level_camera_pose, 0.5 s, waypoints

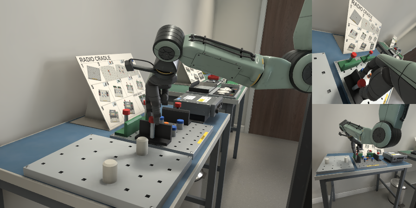R 2 233 763, 1 100 3, -11 -3 99, 14, tips 11 33 149, 29 78 150, 8 54 84, -13 50 75. Base. Camera 1157, 1 24 97, 100 -5 0
R501558441501600503489497599014t500500500i500500500m500500500r500500500 B500500500

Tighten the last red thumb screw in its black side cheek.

R501558441501600503489497599000t503524498i500477495m500500499
